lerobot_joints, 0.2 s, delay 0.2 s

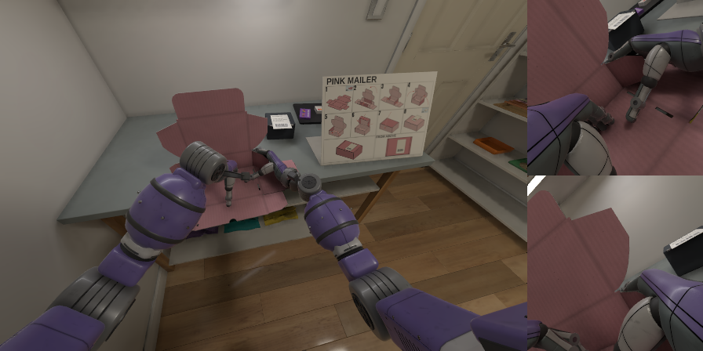R joints 50 11 -10 80 87 -31 -5, 640 -54 821, 29 92 -28, 94 -21 27, 96, tips 15 -12 123, 22 105 124, 4 107 125, -13 107 122. L joints 70 12 -42 99 17 -87 31, 565 11 798, -1 1 -100, -97 24 2, 96, tips 15 12 123, 21 -106 124, 4 -107 126, -13 -107 122. Torso joints 350. Base. Head -11 46. Camera 186 -16 1231, 69 -14 -72, -20 -98 0
{"right_j1.pos": 50.2, "right_j2.pos": 11.5, "right_j3.pos": -10.4, "right_j4.pos": 79.9, "right_j5.pos": 86.9, "right_j6.pos": -30.7, "right_j7.pos": -4.6, "right_grip.pos": 100, "right_thumb_x.pos": 15.1, "right_thumb_y.pos": -12.3, "right_thumb_z.pos": 123.0, "right_index_x.pos": 22.0, "right_index_y.pos": 105.2, "right_index_z.pos": 124.4, "right_middle_x.pos": 4.1, "right_middle_y.pos": 106.6, "right_middle_z.pos": 124.7, "right_ring_x.pos": -12.5, "right_ring_y.pos": 106.8, "right_ring_z.pos": 121.6, "left_j1.pos": 69.7, "left_j2.pos": 12.3, "left_j3.pos": -41.7, "left_j4.pos": 99.1, "left_j5.pos": 16.7, "left_j6.pos": -87.2, "left_j7.pos": 30.9, "left_grip.pos": 100, "left_thumb_x.pos": 15.1, "left_thumb_y.pos": 12.4, "left_thumb_z.pos": 123.0, "left_index_x.pos": 20.9, "left_index_y.pos": -106.1, "left_index_z.pos": 124.1, "left_middle_x.pos": 3.6, "left_middle_y.pos": -106.9, "left_middle_z.pos": 125.7, "left_ring_x.pos": -12.5, "left_ring_y.pos": -106.9, "left_ring_z.pos": 121.6, "t1.pos": 349.7, "forward.pos": 0.0, "left.pos": 0.0, "turn_left.pos": 0.0, "pan.pos": -11.5, "tilt.pos": 45.7}

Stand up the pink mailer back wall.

{"right_j1.pos": 52.8, "right_j2.pos": 11.5, "right_j3.pos": -12.0, "right_j4.pos": 73.7, "right_j5.pos": 95.2, "right_j6.pos": -32.8, "right_j7.pos": -13.1, "right_grip.pos": 100, "right_thumb_x.pos": 14.9, "right_thumb_y.pos": -12.0, "right_thumb_z.pos": 123.1, "right_index_x.pos": 21.4, "right_index_y.pos": 101.9, "right_index_z.pos": 125.5, "right_middle_x.pos": 4.1, "right_middle_y.pos": 106.5, "right_middle_z.pos": 124.8, "right_ring_x.pos": -12.6, "right_ring_y.pos": 106.7, "right_ring_z.pos": 121.6, "left_j1.pos": 69.9, "left_j2.pos": 11.7, "left_j3.pos": -41.9, "left_j4.pos": 96.5, "left_j5.pos": 18.9, "left_j6.pos": -87.5, "left_j7.pos": 29.6, "left_grip.pos": 100, "left_thumb_x.pos": 15.3, "left_thumb_y.pos": 12.1, "left_thumb_z.pos": 123.5, "left_index_x.pos": 21.0, "left_index_y.pos": -106.7, "left_index_z.pos": 123.9, "left_middle_x.pos": 9.7, "left_middle_y.pos": -102.9, "left_middle_z.pos": 126.8, "left_ring_x.pos": -12.6, "left_ring_y.pos": -106.9, "left_ring_z.pos": 121.5, "t1.pos": 349.6, "forward.pos": 0.2, "left.pos": 0.0, "turn_left.pos": 0.0, "pan.pos": -11.4, "tilt.pos": 45.7}
